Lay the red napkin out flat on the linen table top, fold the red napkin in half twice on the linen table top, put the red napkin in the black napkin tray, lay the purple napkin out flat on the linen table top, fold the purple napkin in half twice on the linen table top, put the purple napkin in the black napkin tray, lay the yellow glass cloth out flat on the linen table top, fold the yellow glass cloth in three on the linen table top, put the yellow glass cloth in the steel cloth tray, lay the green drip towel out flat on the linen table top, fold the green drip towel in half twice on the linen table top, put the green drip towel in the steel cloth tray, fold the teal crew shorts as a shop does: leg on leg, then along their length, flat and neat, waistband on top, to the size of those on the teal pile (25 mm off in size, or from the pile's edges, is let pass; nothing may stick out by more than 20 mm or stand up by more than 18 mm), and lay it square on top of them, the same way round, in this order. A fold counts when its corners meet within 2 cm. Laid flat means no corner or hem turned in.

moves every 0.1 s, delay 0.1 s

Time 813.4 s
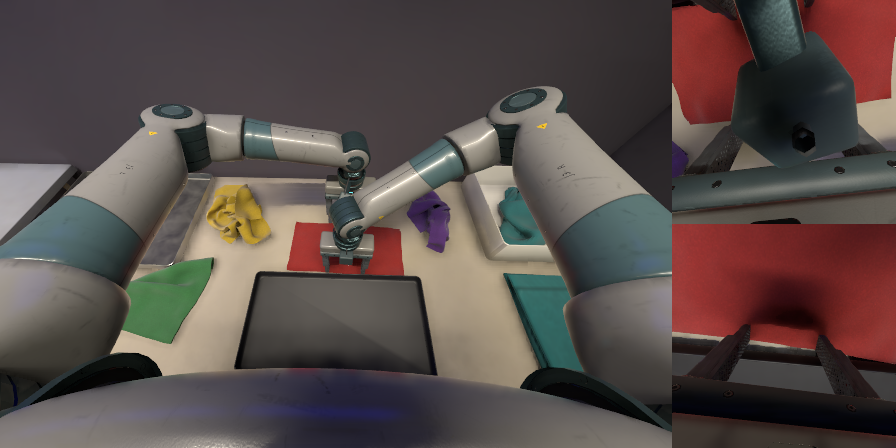C556 R505670326500600500600500493091e577561341 L508658362500600500400500507100e427569344

R500500499500500500497
hold
hold
R500500499500500500490
R500500499500500500490
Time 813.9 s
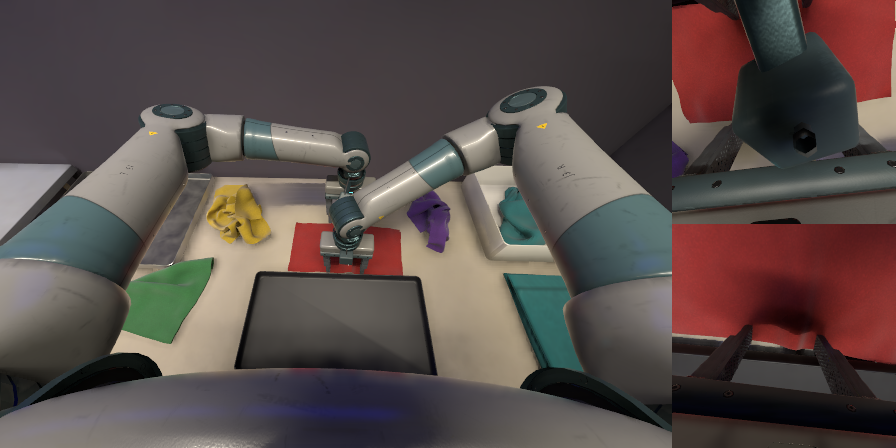C556 R505670326500600500600500493078e577561341 L508658362500600500400500507100e427569344

hold
hold
R500500499500500500490
R500500499500500500490
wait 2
R500500499500500500490
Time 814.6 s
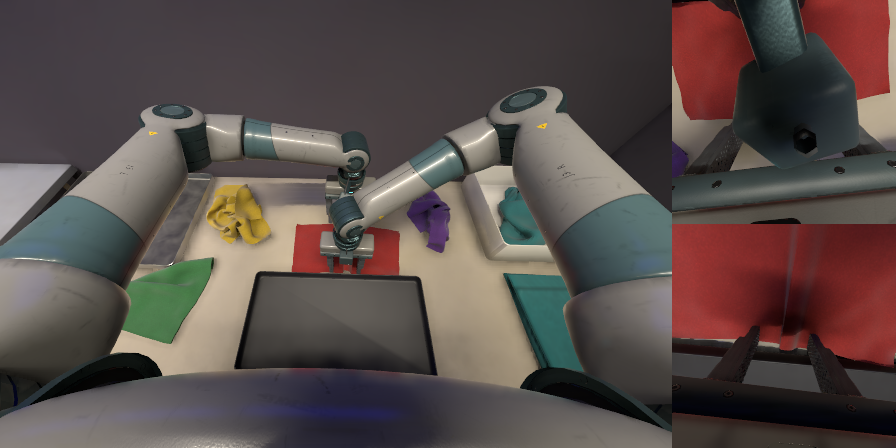C556 R505670326500600500600500493068e577561341 L508658362500600500400500507100e427569344

R500500499500500500490
hold
hold
R500500499500500500490
R500500499500500500490
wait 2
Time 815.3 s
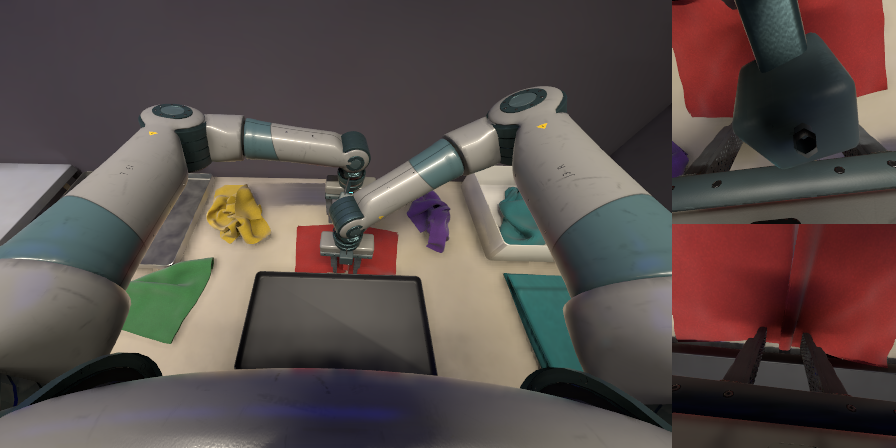C556 R505670326500600500600500493049e577561341 L508658362500600500400500507100e427569344

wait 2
L500503499500500500503
R500500499500500500505 L499508499500500500494
L499515499
L498520500500500500496
R500500499500500500496 L498524500
L498525499
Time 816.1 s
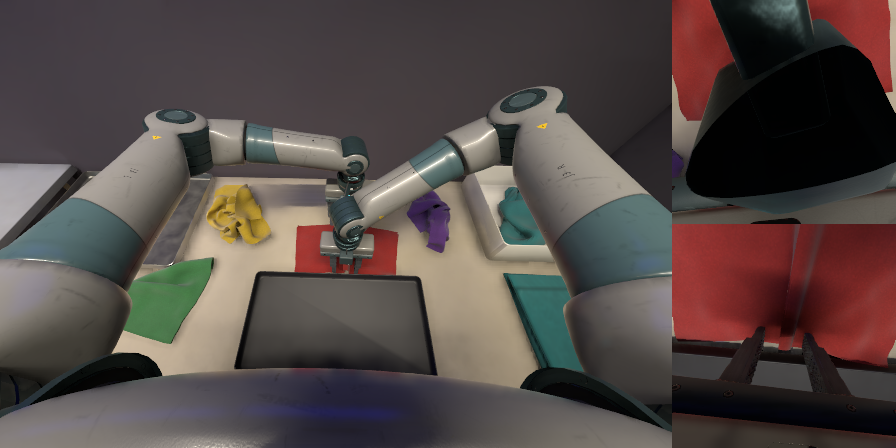C556 R505670326500600500600500493053e577561341 L508662362500600500400500507090e428572344

L499522499
L499517498
L499510499
L500504499500500500503
R500501499500500500504 L500502499500500500497
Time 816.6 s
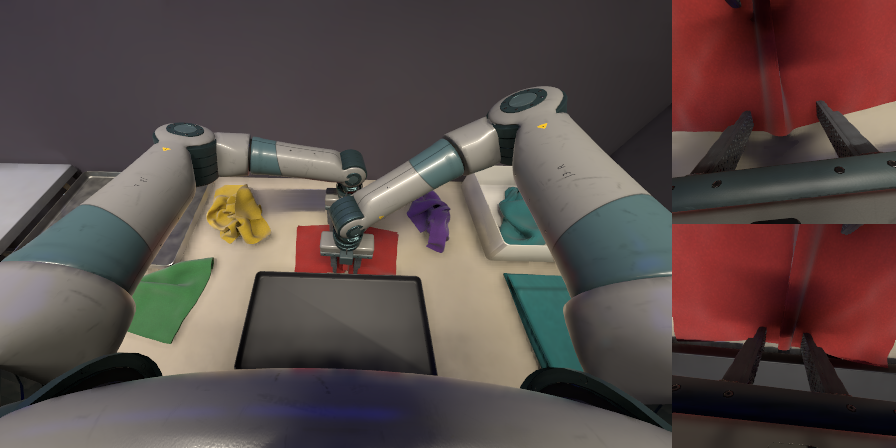C556 R505670326500600500600500493050e577561342 L507670362500600500400500507090e428577343

hold
R500500500500500500496
hold
hold
hold
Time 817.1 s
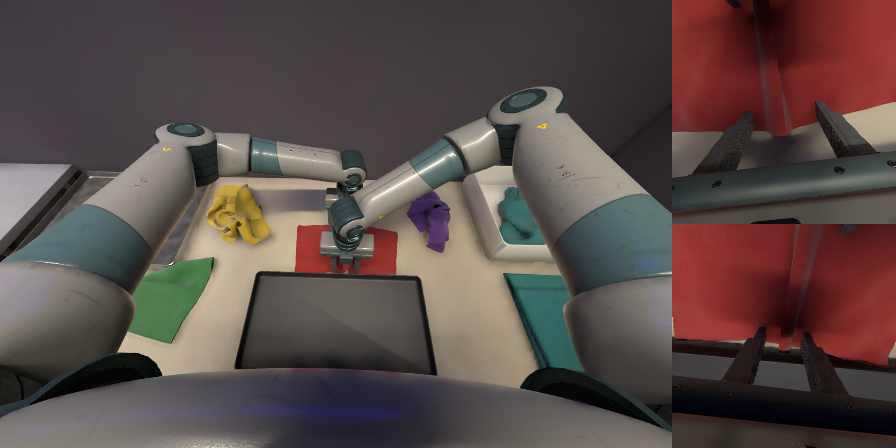C556 R505670326500600500600500493050e578561342 L508670362500600500400500507087e429577343

L499502499500500500490
hold
R500500499500500500504
hold
R500500499500500500496 L500502499500500500490
L500501499500500500490
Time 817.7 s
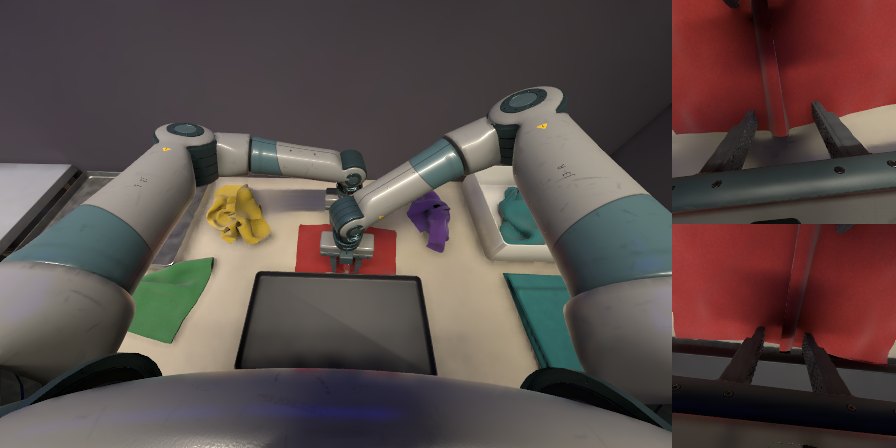C556 R505670326500600500600500493053e578561342 L507670362500600500400500507077e429577343

L500502499500500500490
L499502499500500500490
L499502499500500500490
hold
R500500500500500500490 L499502499500500500490
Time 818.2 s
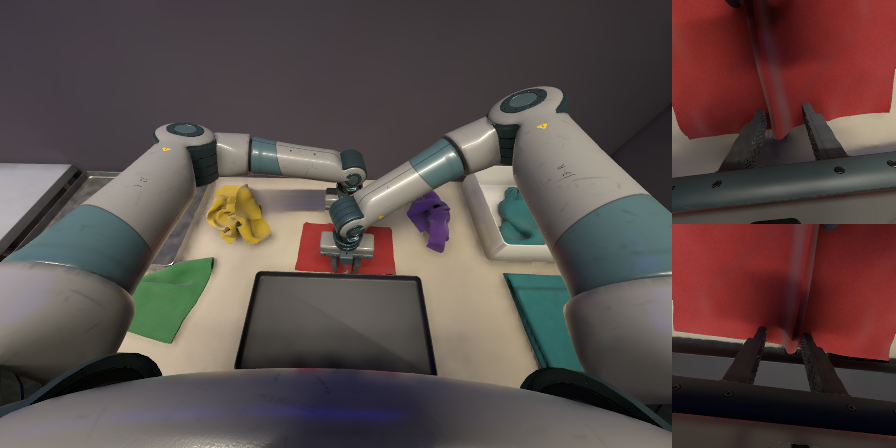C556 R505670326500600500600500493050e578561342 L507670362500600500400500507051e428577343

hold
R500500499500500500490 L499502499500500500490
R500500499500500500490
R500500499500500500490 L500502499500500500490
R500500499500500500490 L500502499500500500490
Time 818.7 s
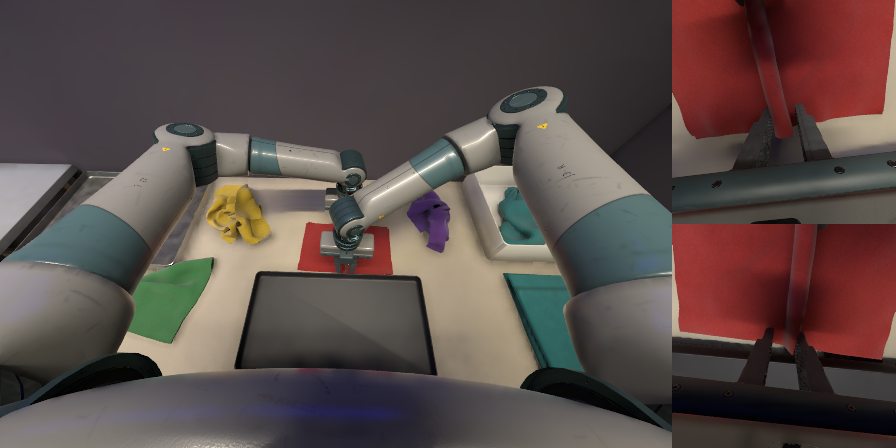C556 R505670326500600500600500493030e578561342 L507670362500600500400500507032e428577343

R500500499500500500490 L500502499500500500490
R500500499500500500490 L499502499500500500490
R500500499500500500492 L499502499500500500493
R500500500500500500495 L499502499500500500493
L499503499500500501495
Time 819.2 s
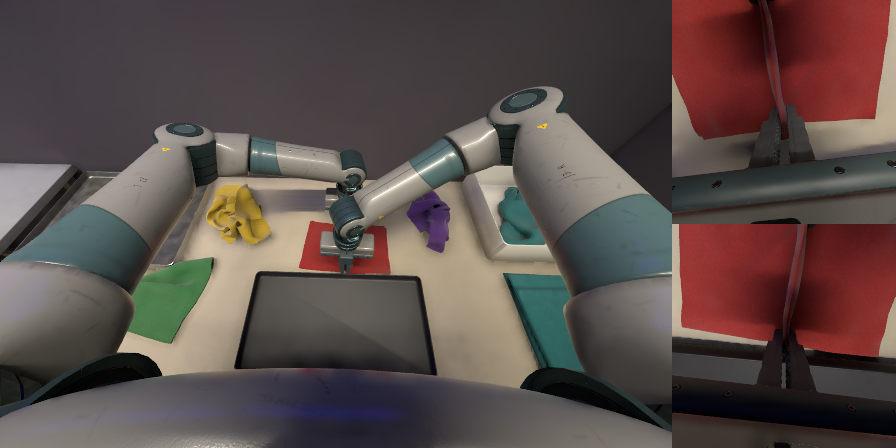C556 R505670326500600500600500493006e577561342 L508670362501600500400501507010e428577343

L499502499500500501495
R500499499
hold
hold
R500498499 L499500499
R500491500e499490501 L499493499500499500500
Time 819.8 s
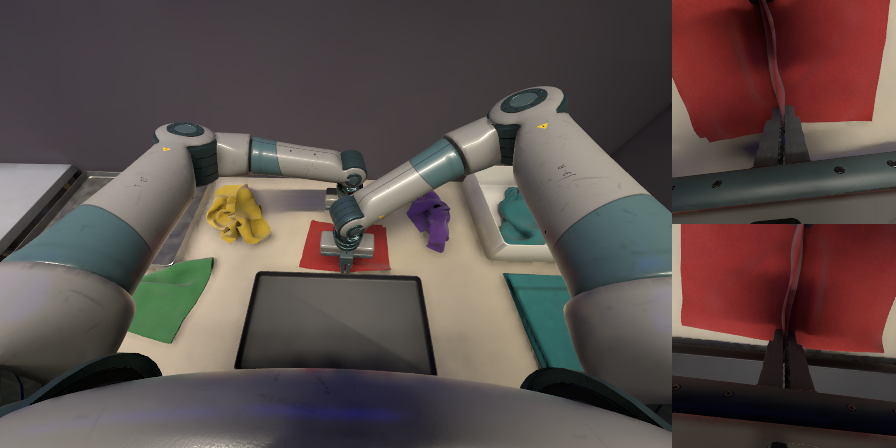C556 R506670326500600500600500493004e578561342 L507670362500600500400500508004e429577343

R500482500 L499484500
R499470501500499500500 L499470501500498500500
R498460502500498500500 L498459501500498500500
R496454503 L497454502e494472504
R494452504 L495452504
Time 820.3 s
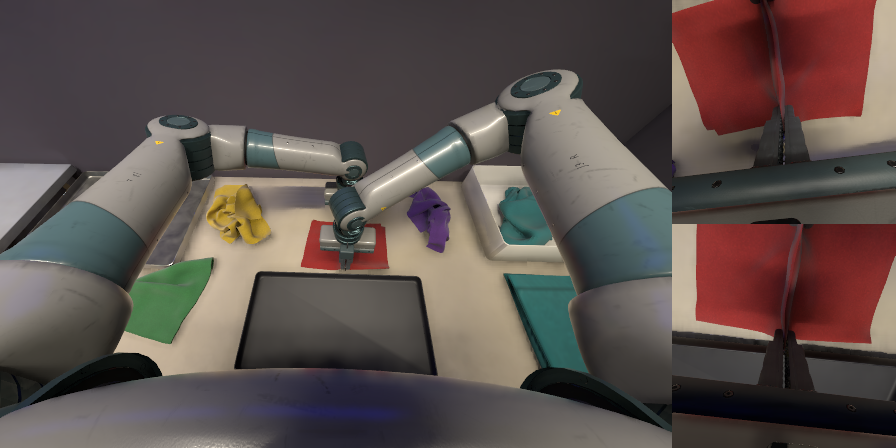C556 R505662326500600500600500494004e578554342 L507662362500600500400500506004e427573343

R490452506500499500500 L491452506
R488453507 L487453507500499500500
R482456508 L482455509
R477459509500499500500 L476459509
R470465509 L469465510499499500500
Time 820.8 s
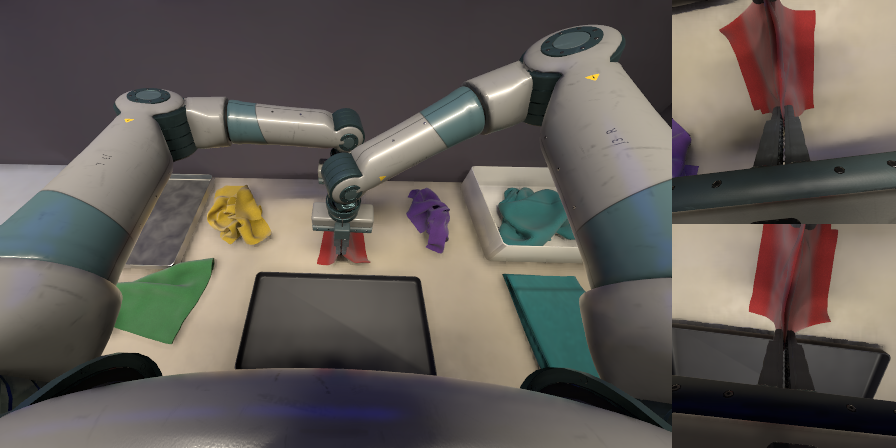C556 R501643329500600500600500495004e577541341 L503644365500600501400500504004e422562344

R464471508e469483501 L463471509e469481494
R458478507500499500500 L458477509
R456483507 L455482507
R454487506 L454486506
R453490505 L453490506
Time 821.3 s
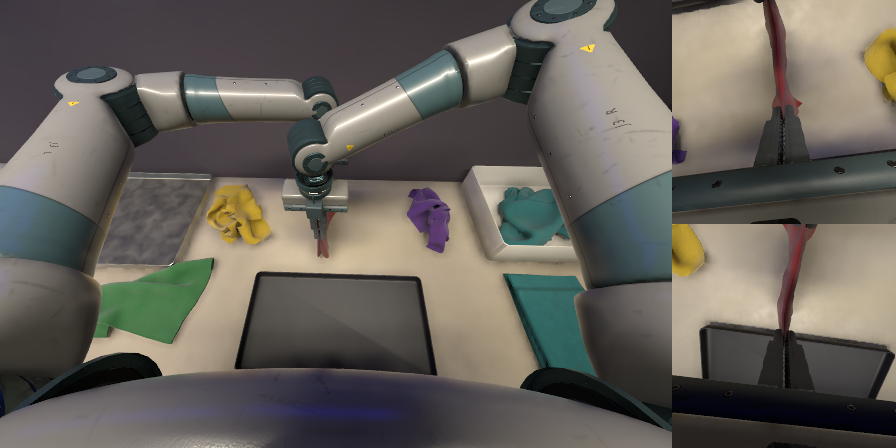C556 R487631333500600500600500497004e565533342 L488632369500600500400500504004e408553342

R452494504 L452494505
R453497504 L452497504500499501500e462497484
R453499503e455506497 L451499504
R453499503 L452499503
R453499503 L452500503
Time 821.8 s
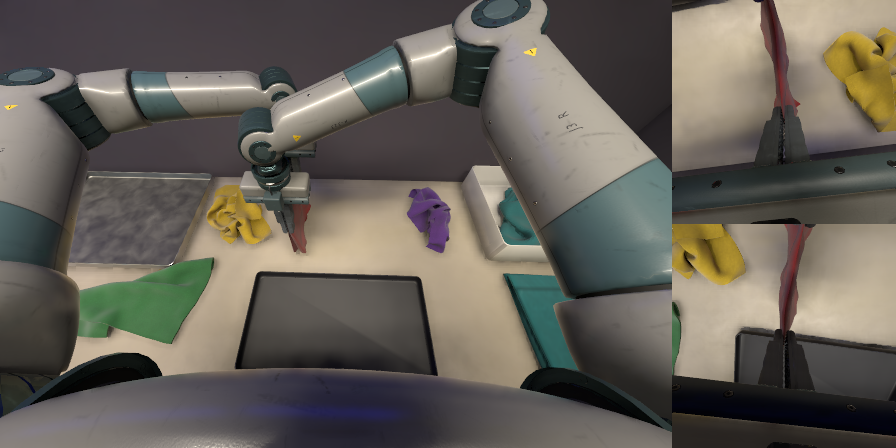C556 R467629335500600500600500497004e547535341 L469630371500600500400500503004e392551335

R454500502 L454501502500500500500
R460501501 L460501502
R469501500 L469500501
R482500499 L482500500
R492499499 L492499499
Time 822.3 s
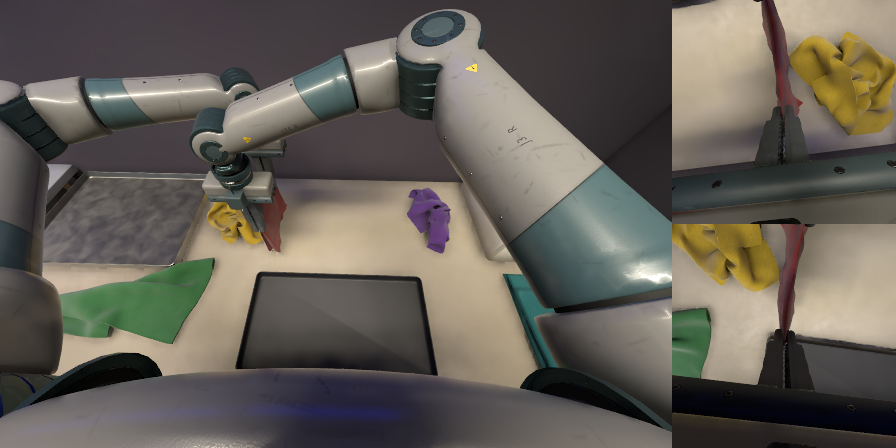C556 R450630336501600500600499497004e531538339 L451631373501600500400501503004e380552328

hold
hold
hold
hold
hold
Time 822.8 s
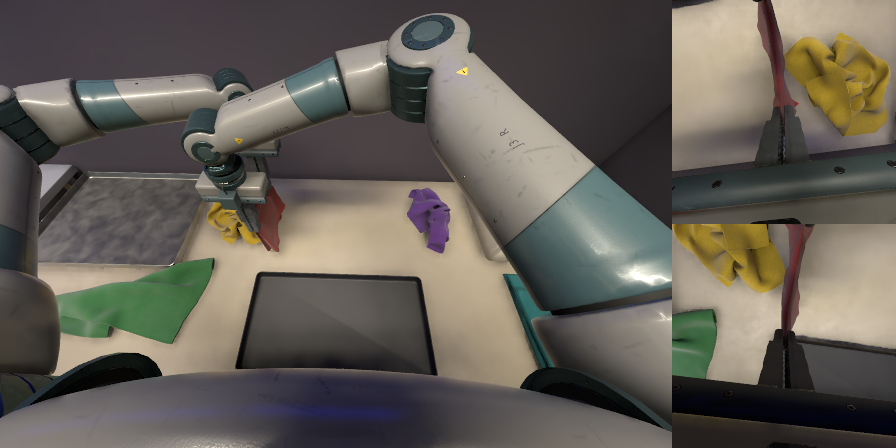C556 R447630336500600500600500497004e529538338 L448631373500600500400500503004e378552326

hold
hold
hold
hold
hold
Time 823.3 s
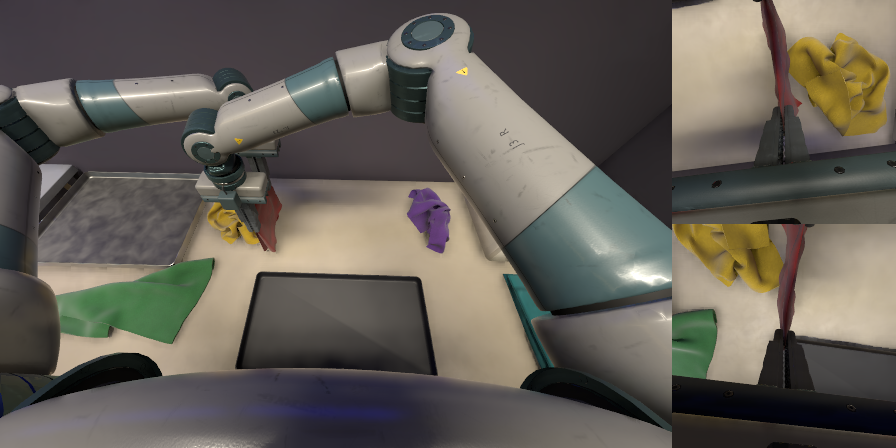C556 R447630336500600500600500497004e529538338 L448631373500600500400500503004e378552326

hold
hold
hold
hold
hold
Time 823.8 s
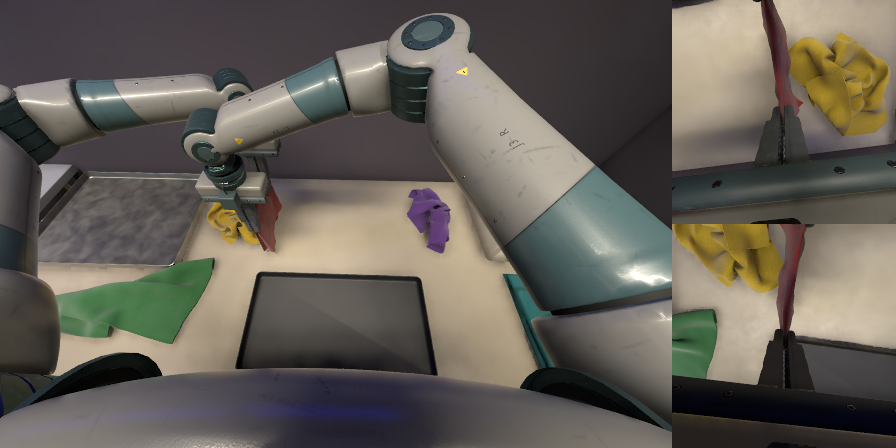C556 R447630336500600500600500497004e529538338 L448631373500600500400500503004e378552326

hold
hold
hold
hold
hold
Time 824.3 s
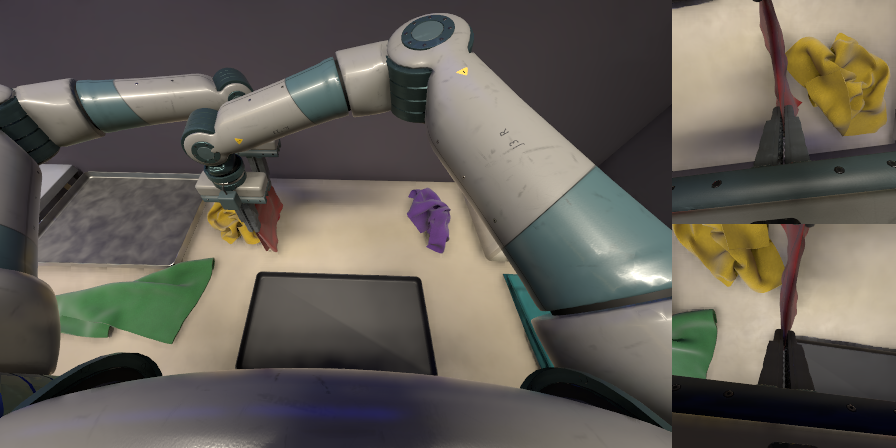C556 R447630337500600500600500497004e529538338 L448631373500600500400500503004e378552326

hold
hold
hold
hold
hold
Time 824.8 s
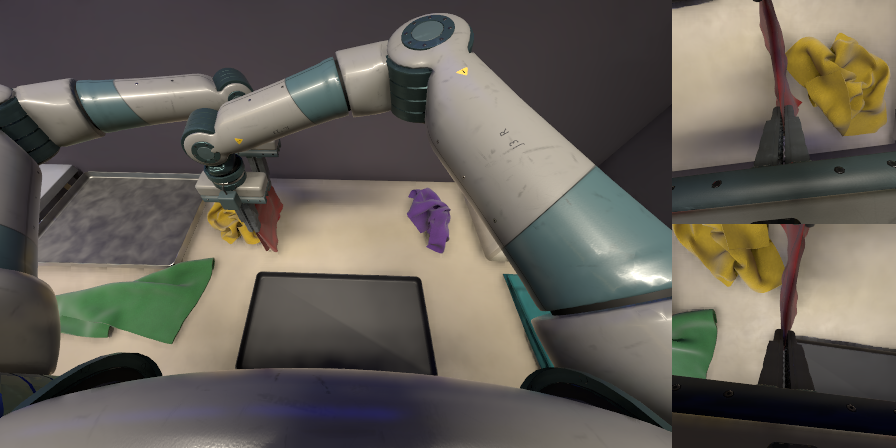C556 R447630336500600500600500497004e529538338 L448631373500600500400500503004e378552326

R506505499500500502500 L507504499500500502500
R513511498500500504500 L514510498500500504500
R525517498500500507500 L526517498501500508500
R536519498500500510500 L535519498501500511500
R544517498500500512500 L543517497501500512500e557504530
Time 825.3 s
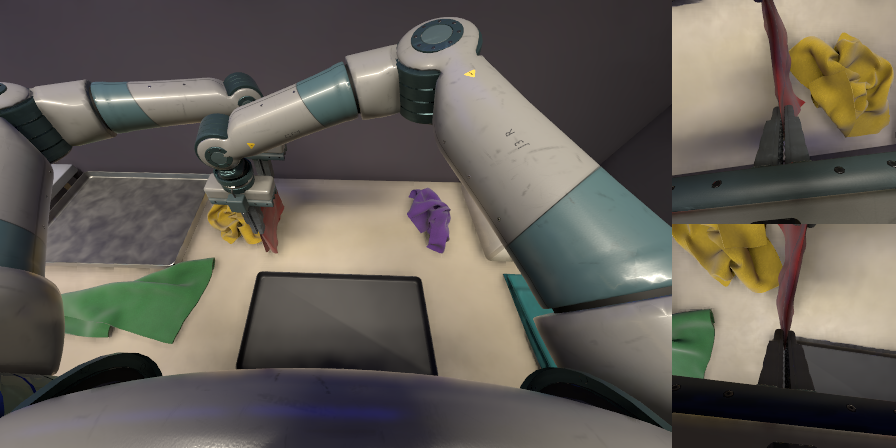C556 R451633336496600500600504497004e535540340 L452634373497600500400497503004e383553330

R548513497500500512500 L547513497501500512500
R548509496500500512500 L547510496501500512500
R548509496500499512500 L547510497501500512500
R546512497500500512500 L546512497501500512500
R545516497500500513500 L546515497501500513500
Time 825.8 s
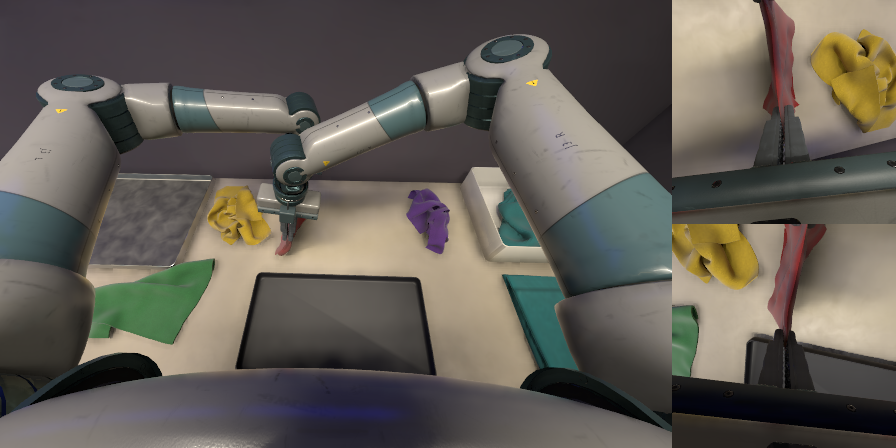C556 R468640336479598501598521497004e562546343 L469641372480598500402480503004e406556341

R544520497500500514500e573526488 L545519497501500514500
R542523497500500514500 L543523497501500514500e578516508
R541526497500500514500 L540526497501500514500
R539527498500500513500 L538527497501500513500
R538531497501500512500 L537530497501501512500
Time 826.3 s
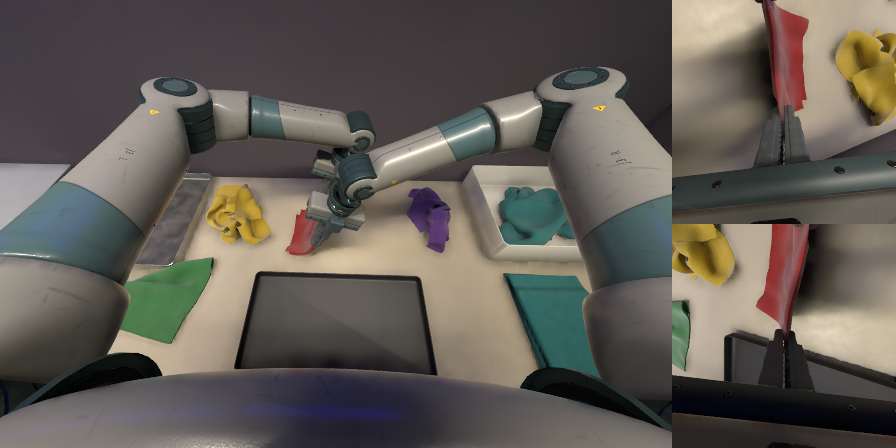C556 R486647335461592501592539497004e591554338 L487648371461592500408461502004e436560346

R536532497501500512500 L536531497501501512500
R537531497501500510500 L537530498501501511500
R537528498501500509500 L538528498501500509500
R533522498501500507500 L534522498501500506500
R527517498500500505500 L527515498501500504500
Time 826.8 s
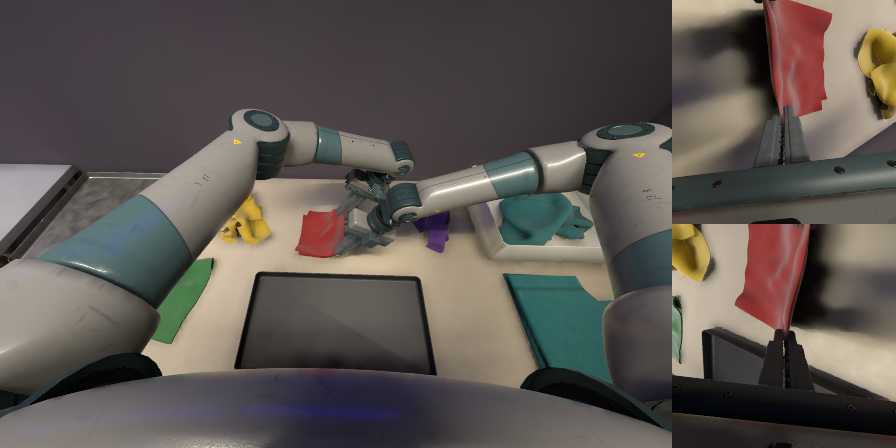C556 R501660335446584501584554498004e614568326 L502661371446584500416446503004e466572341

R516510499 L515508498
R507504499 L507504499
R501501499 L501501499501501500500
hold
hold
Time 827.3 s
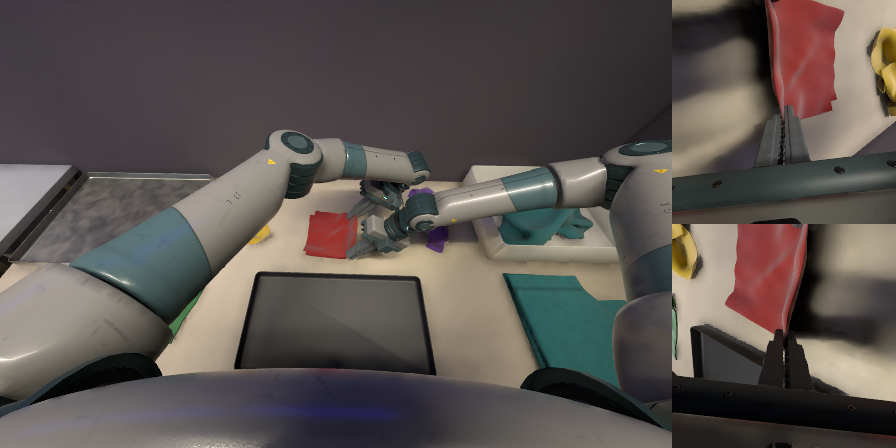C556 R508665335442582501582558498004e621570321 L510665371443582501418442502004e477577336

R500499499
hold
hold
L498499500
hold
hold
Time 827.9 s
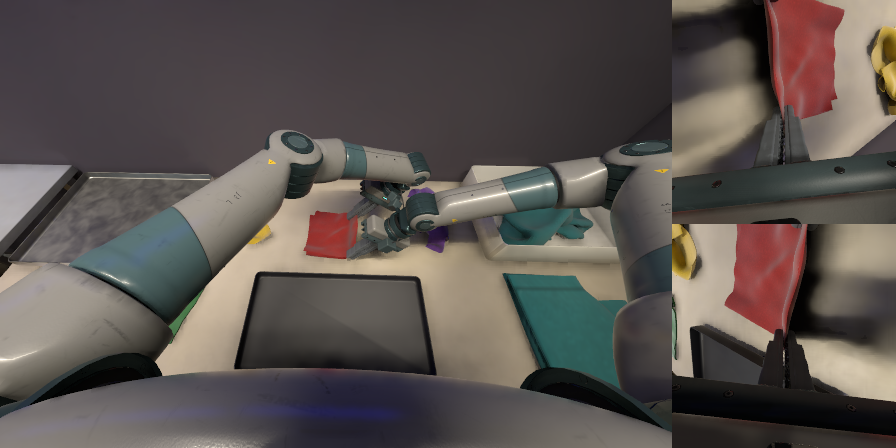C556 R509665335443582501582557498004e621570321 L510665371442582502418442503004e477577336

hold
R499499498500500500522 L498498498500500500522
hold
hold
L499499499
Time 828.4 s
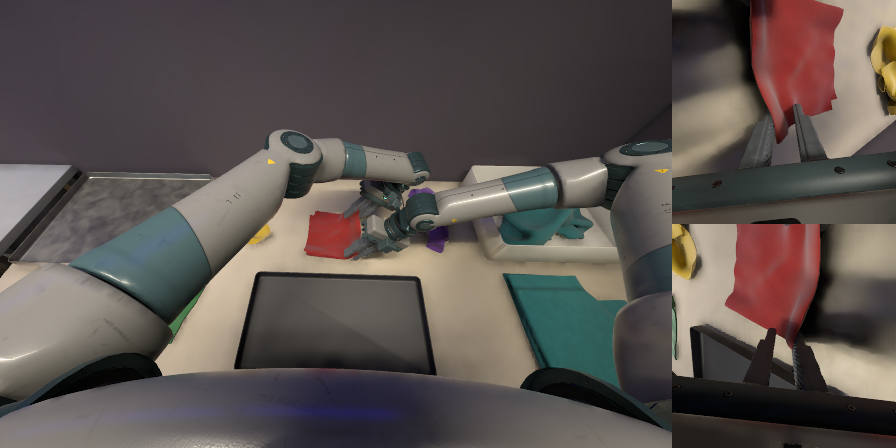C556 R509665335443582501582557498026e621570321 L509665371442582502418442503026e477577336

R499499499
Re498497502
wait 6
R498500499
hold
hold
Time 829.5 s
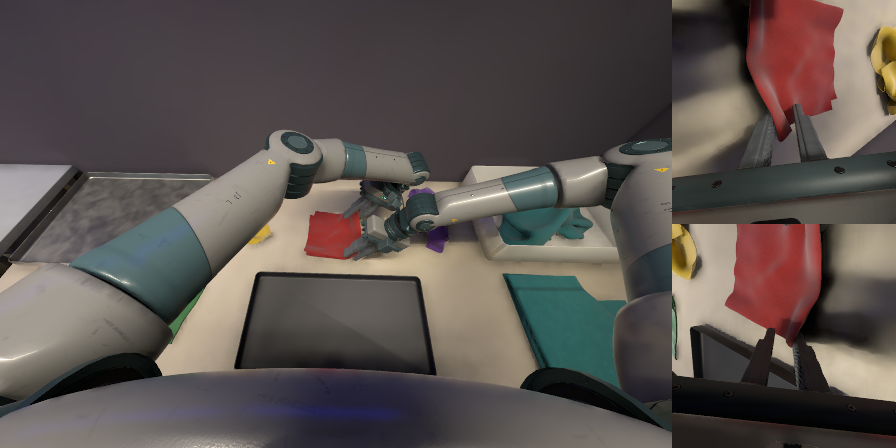C556 R509665335443582501582558498026e621570322 L509666371442582501418442503026e477577336

hold
R505498498500500498500 L506498499500500498500
R513497498500500496500 L514497498500500496500
R523494498500500490500 L524494498500500490500
R530492497500500485500 L530491497500500484500e494489506
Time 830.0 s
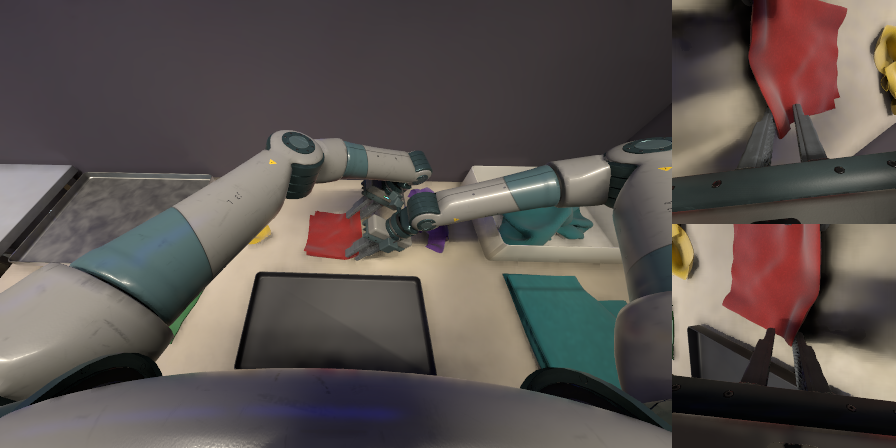C556 R511664335445583501583555498026e622569321 L512665371445583501417445503026e478577336

R532489497500500480500 L531488498500500480500
R529488497499500478500e485465515 L528486498499500478500
R522485498499500477500 L522484498499500478500
R516481499499500477500 L515480499499500477500
R507474498499500477500 L508473499499500478500
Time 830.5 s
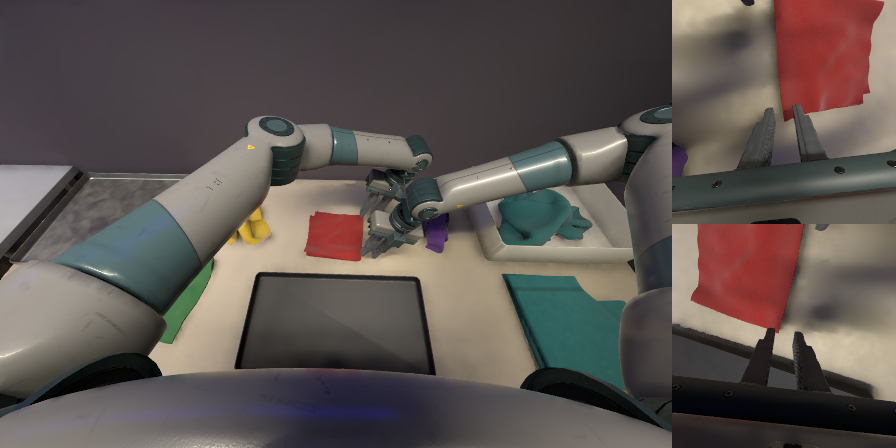C556 R523661335469595501595531497026e619558325 L524661370469595501405469503026e470572340

R500469498500500478505 L501468499499499478504
R496468498500500480500 L495468499499497481500
R497471498500500483508e457466518 L489474499500494483513
R498476499499500488500 L481483500500489489500e455495505
R500481499499500494514 L471490501500484494511
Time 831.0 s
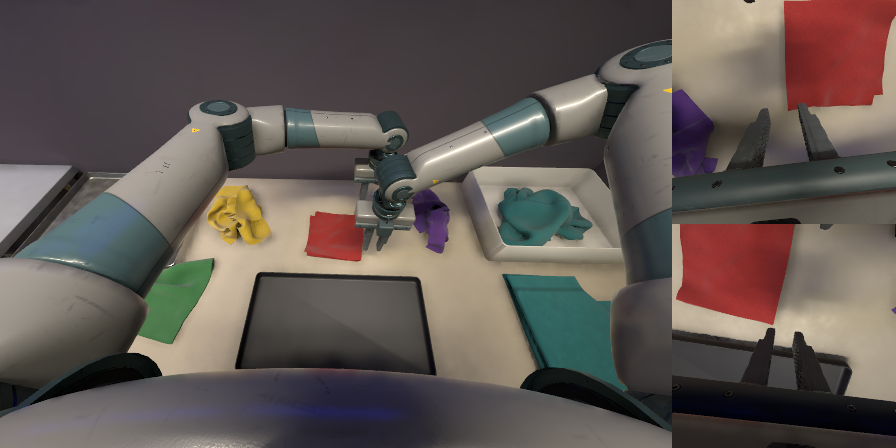C556 R524649334496600501600504497026e602543334 L524650370497600501400497499040e448568345

R500484499 L459494503499480498500
R500487499500500499504 L450495504499479499508
R500489499 L443496505499480500500
R499492499500500500504 L439497505500481500508
R499494499 L438499505500483500500e448497492
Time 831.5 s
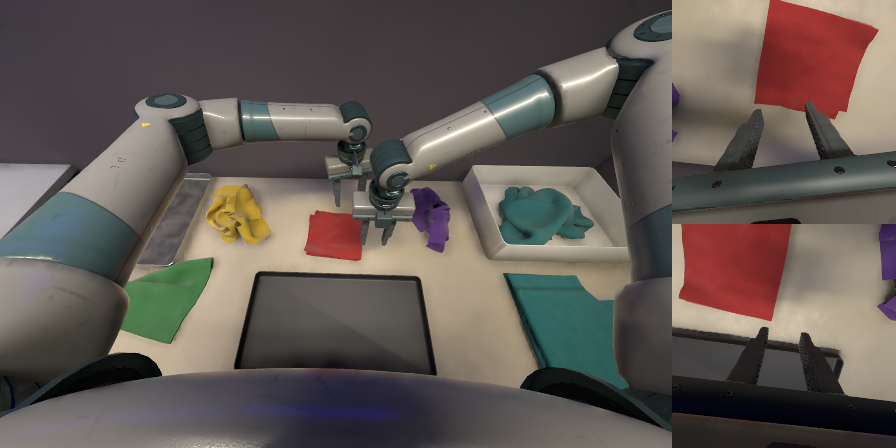C556 R524642334500600500600500497048e599536335 L506646372500600500404500472067e428565345

R499495500 L440499505500484500503
L449499505500487501500
L460499504499490501500
L475499502
R501499499500500500505
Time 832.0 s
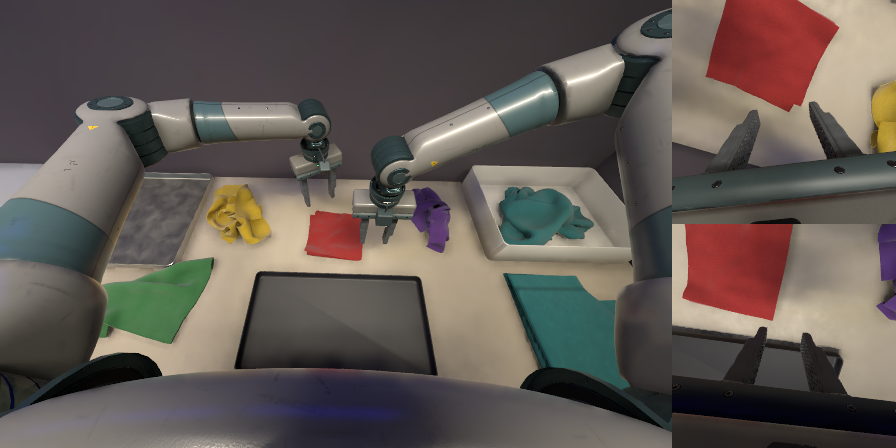C556 R524641335500600500600500497048e600535334 L485646375500600500411500454070e409564341

L496499499500499500500
hold
R500499499500500500497
hold
hold
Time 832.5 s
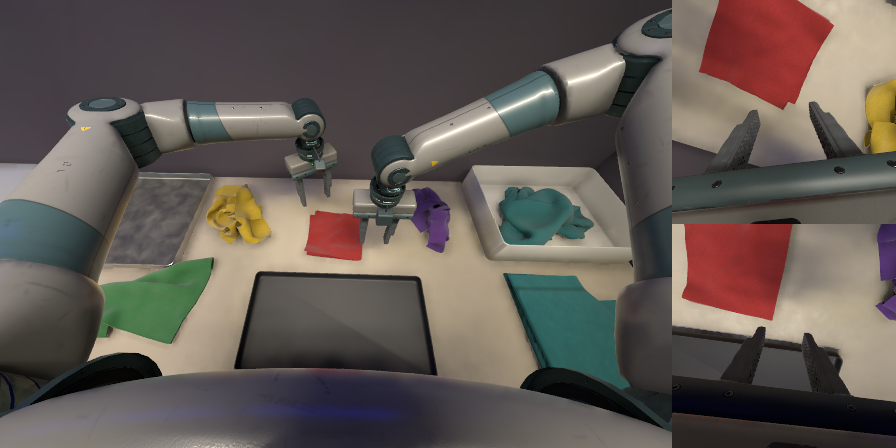C556 R524641335500600500600500497050e600535334 L483646375500600500412500453070e406564340

hold
hold
hold
hold
R501500499 L501499499
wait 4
L499503500500497500497
